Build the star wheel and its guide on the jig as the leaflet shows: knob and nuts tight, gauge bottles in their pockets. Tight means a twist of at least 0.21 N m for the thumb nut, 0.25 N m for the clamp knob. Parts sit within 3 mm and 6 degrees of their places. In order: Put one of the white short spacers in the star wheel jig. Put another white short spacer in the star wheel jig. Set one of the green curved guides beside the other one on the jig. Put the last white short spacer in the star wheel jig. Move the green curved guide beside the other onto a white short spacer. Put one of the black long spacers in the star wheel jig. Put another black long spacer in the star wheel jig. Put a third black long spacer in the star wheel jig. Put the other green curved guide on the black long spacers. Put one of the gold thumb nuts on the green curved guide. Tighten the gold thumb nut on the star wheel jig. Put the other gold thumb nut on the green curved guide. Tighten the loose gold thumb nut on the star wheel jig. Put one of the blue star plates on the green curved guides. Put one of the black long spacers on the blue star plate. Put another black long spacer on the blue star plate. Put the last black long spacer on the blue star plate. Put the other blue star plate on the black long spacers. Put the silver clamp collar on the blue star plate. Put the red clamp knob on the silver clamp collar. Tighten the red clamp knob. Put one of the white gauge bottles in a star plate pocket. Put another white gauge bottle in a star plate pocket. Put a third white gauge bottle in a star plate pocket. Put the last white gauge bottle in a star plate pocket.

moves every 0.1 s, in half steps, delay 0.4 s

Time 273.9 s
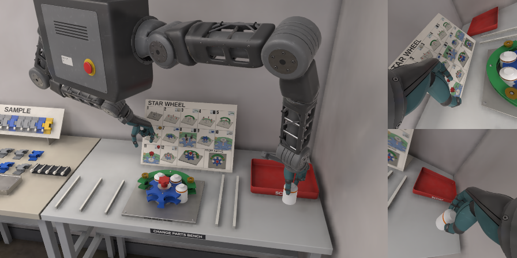C529 R575678475500600499547501588038t515519624i524572625m507572625r490542556e550546422 L447685556500600500416500446034t515487625i515419626m506456574r490460566e346619584

R373502535502460501500
R373500535500460500500
R373500535500460500500t502518496i499493499m499491498r500501500
R375500536499460502500
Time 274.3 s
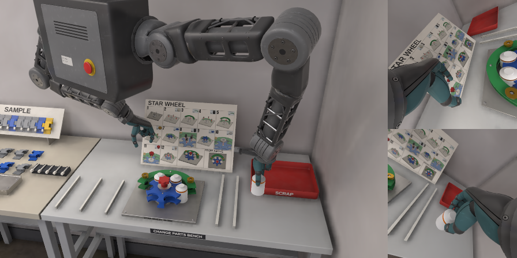C529 R551676482499600499523501597038t515519624i524572625m507572625r490542556e550546423 L447685556500600500416500446034t515487625i515419626m506456574r490460566e346619584

R383500534500462500500
R390498532500466500500
R393500529500466500500
R396500527500466500500
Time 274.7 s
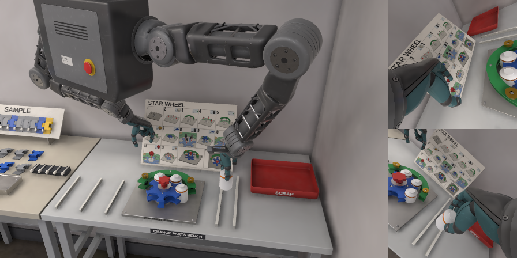C529 R524676489499600499494501600038t515519624i524572625m506572625r490542556e552552424 L447685556500600500416500446034t515487625i515419626m506456574r490460566e346619584

R393500529500466500500
R386500531500464500500
R380500533500460500500
R375504534500460500500
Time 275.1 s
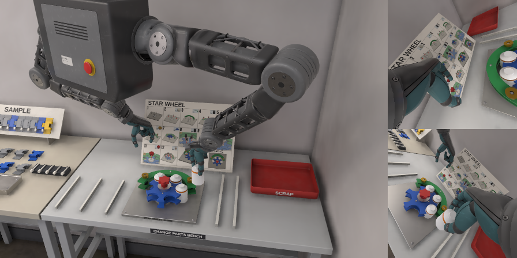C529 R500676496499600499469501595038t516520624i524572625m506572626r490543556e552566424 L447685556499600500416500446034t515487625i515419626m506456574r490460566e346619584

R381512533500462500500
R405536526499464502500
R434554518499470502500
R468556509500478500500
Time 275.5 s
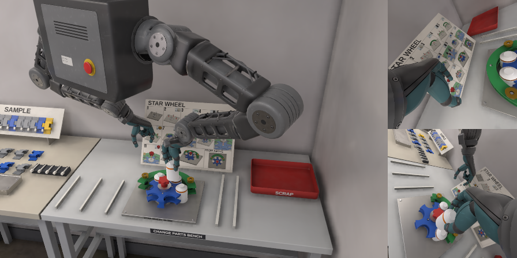C529 R476676503499600499445500584038t516520624i524572625m506572626r490543556e545589423 L447685556499600500416500446034t515487625i515419626m506456574r490460566e346619584

R489546503500486500500
R500526500
Rt500517497i499491498
hold
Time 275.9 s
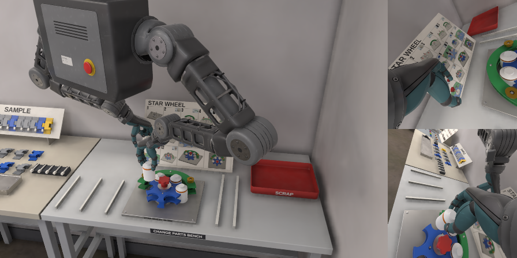C529 R456683509499600499425500567038t516520624i524572625m506572626r490543556e536611432 L446685556499600500416500446034t515487625i515419626m506456574r490460566e346619584

hold
R500502500502500501500
R502506499
R503510497
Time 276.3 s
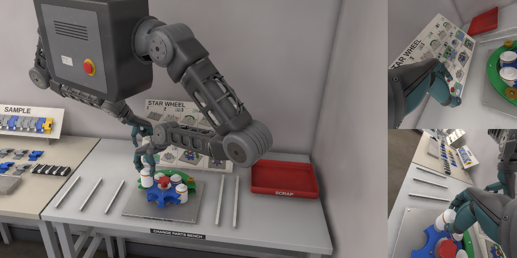C529 R454689509499600499421500562038t516520624i524572625m506572626r490543556e535614435 L447685556500600500416500446034t515487625i515419626m506456574r490460566e346619584

R505510497501500502500
R502510499
R502512499
R498512499
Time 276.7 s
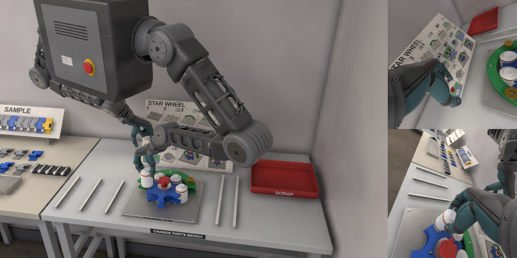C529 R454690509499600500421499562038t515519625i524572625m506572626r490543556e535614435 L446685556500600500416500446034t515487625i515419626m506456574r490460566e346619584

R498508501
hold
hold
hold
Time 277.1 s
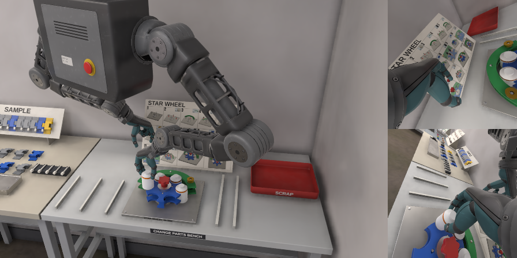C529 R455692509498600500421498562038t515519625i524572625m506572626r490543556e535614435 L447685556500600500416500446034t515487625i515419626m506456574r490460566e346619584

R502514499
R502530499
R500542500
R500546500t500513498i500494499m500493498
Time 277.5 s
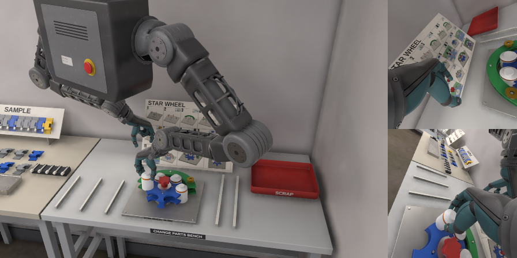C529 R454693509498600500421498562038t515519625i524572625m506572626r490543556e535614435 L447685556500600500416500446034t515487625i515419626m506456574r490460566e346619584

R502536501t500505500i500498500m500498500
R502522499t500499500i500501500m500501500
R502510501t500497500i500503500m500503500
R500504500t500495500i500505500m500505500
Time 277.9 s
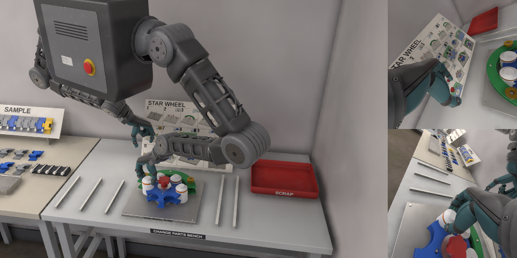C529 R455700509498600500421498562038t515519625i524572625m506572626r490543556e534616436 L447685556500600500416500446034t515487625i515419626m506456574r490460566e346619584

Rt500494500i500507500m500507500r500498504
Rt499494500i500505500m500505500r500499505
Rt499494500i500502500r500499505
R503500497m500500499r500499505
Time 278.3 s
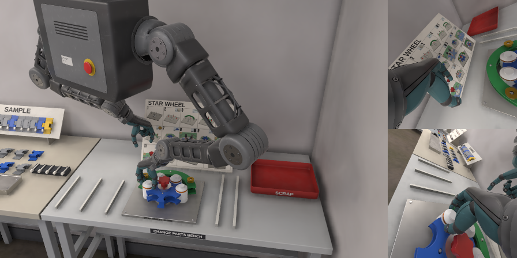C529 R455704509498600500421498562042t516517625i524575625m506575626r490543556e533617437 L447685556500600500416500446034t515487625i515419626m506456574r490460566e346619584

R501482498t499495499r500499504
R501460498r500499503
R500436500t500502500
R500420500r500500501
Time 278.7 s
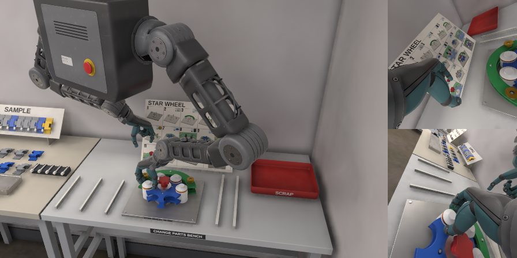C529 R455704509498600500421498562051t515514624i524580625m506581626r490542562e533618437 L446685556500600500416500446034t515487625i515419626m506456574r490460566e346619584

R500416500t500503501r500500501
R500422500
R500436500t500501500
R500454500
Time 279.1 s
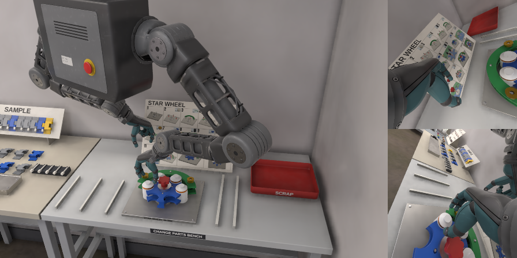C529 R455694509498600500421498562054t515511624i524580625m506580625r490540565e535615435 L447685556500600500416500446034t515487625i515419626m506456574r490460566e346619584

R500476500
hold
hold
hold
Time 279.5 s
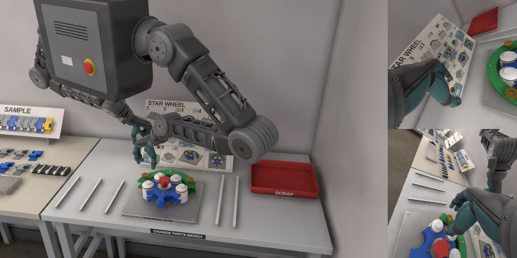C529 R455678509498600500421498562051t515514625i524580625m506580625r490540566e538610433 L447685556500600500416500446034t515487625i515419626m506456574r490460566e346619584

hold
hold
hold
hold
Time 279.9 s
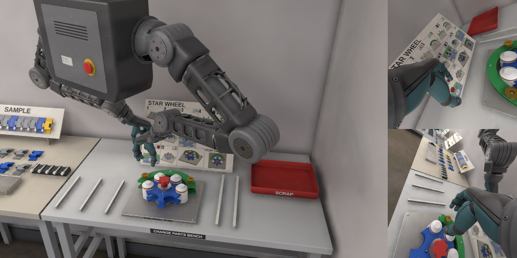C529 R455677509498600500421498562051t515514624i524580625m506580625r490540566e538609433 L446685556500600500416500446034t515487625i515419626m506456574r490460566e346619584

hold
hold
hold
hold
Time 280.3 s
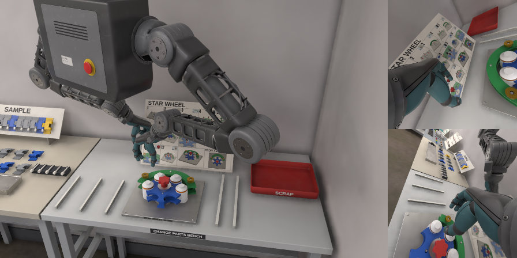C529 R455677509498600500421498562051t515514624i524580625m506580625r490540566e538610433 L447685556500600500416500446034t515487625i515419626m506456574r490460566e346619584

hold
hold
hold
hold
